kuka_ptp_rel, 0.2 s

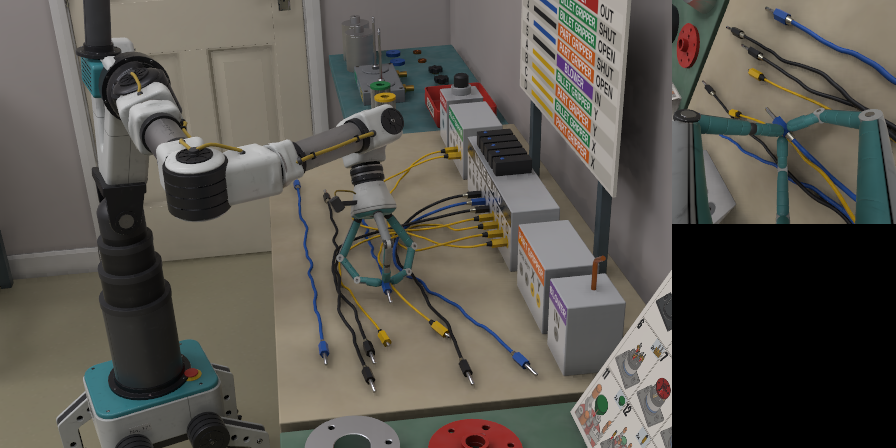R joints 115 97 -108 113 -122 105 115, 350 -623 22, -11 -53 -84, 18 82 -54, 10, tips 0 -7 164, 12 4 168, -13 5 169. Torso joints 251. Base. Camera -250 -1906 877, 33 83 -45, 91 -40 -6

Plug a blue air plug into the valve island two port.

PTP_REL {A1 -0.01, A2 -0.52, A3 0.48, A4 1.53, A5 -0.08, A6 0.15, A7 -0.81}
GRIP(0.5)
SET_thumb({thumb_x 0.0, thumb_y -1.2, thumb_z 0.5})
SET_index({index_x 1.0, index_y 0.5, index_z 1.1})
SET_middle({middle_x -1.2, middle_y 1.1, middle_z 1.3})
